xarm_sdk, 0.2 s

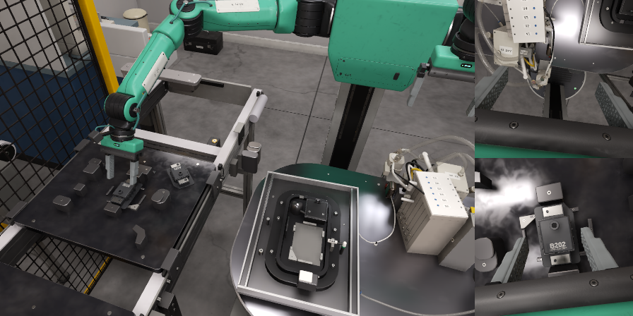R 702 -647 978, 44 0 -90, 0 -100 0, 66. L 500 115 1265, 0 0 -100, 0 -100 0, 110. Camera 1196 -117 1681, -67 -23 -70, -32 95 -1
right.set_servo_cartesian([702.1, -646.8, 978.5, -179.8, -26.0, 0.1])
right.set_gripper_position(511)
left.set_servo_cartesian([499.7, 114.8, 1265.3, 179.9, 0.0, -0.1])
left.set_gripper_position(850)

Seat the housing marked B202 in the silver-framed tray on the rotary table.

right.set_servo_cartesian([705.7, -648.2, 955.6, -179.8, -26.0, 0.1])
left.set_servo_cartesian([500.0, 114.6, 1265.1, 179.8, 0.0, -0.1])
